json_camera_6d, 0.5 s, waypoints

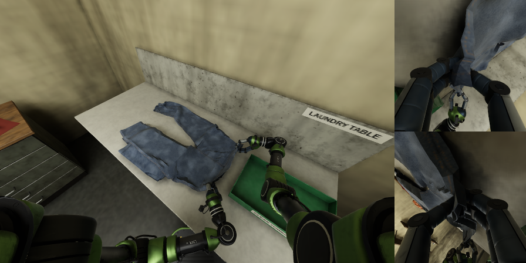R 274 113 893, -74 40 54, 58 79 20, 0, tips 0 -7 145, 12 5 148, -12 5 147. L 79 299 730, 2 -22 98, -56 -81 -17, 0, tips 0 5 145, 12 -7 147, -12 -7 148. Base. Head 0 49. Camera 803, 0 -66 -75
{"right": {"position": [0.274, 0.113, 0.893], "rotation": [0.345, -0.460, 0.818, 0.576, 0.792, 0.202], "gripper": 0.000, "thumb": [0.000, -0.007, 0.145], "index": [0.012, 0.005, 0.148], "middle": [-0.012, 0.005, 0.147]}, "left": {"position": [0.079, 0.299, 0.730], "rotation": [-0.831, 0.540, 0.137, -0.557, -0.814, -0.167], "gripper": 0.000, "thumb": [0.000, 0.005, 0.145], "index": [0.012, -0.007, 0.147], "middle": [-0.012, -0.007, 0.148]}, "base": [0.000, 0.000, 0.000], "head": [0.002, 0.851]}

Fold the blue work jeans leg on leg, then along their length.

{"right": {"position": [0.280, 0.115, 0.890], "rotation": [0.347, -0.458, 0.818, 0.576, 0.793, 0.200], "gripper": 0.000, "thumb": [0.000, 0.018, 0.130], "index": [0.012, -0.018, 0.135], "middle": [-0.012, -0.015, 0.136]}, "left": {"position": [0.084, 0.301, 0.727], "rotation": [-0.833, 0.535, 0.142, -0.553, -0.814, -0.177], "gripper": 0.000, "thumb": [0.000, -0.021, 0.129], "index": [0.012, 0.016, 0.136], "middle": [-0.012, 0.016, 0.136]}, "base": [0.000, 0.000, 0.000], "head": [0.001, 0.849]}
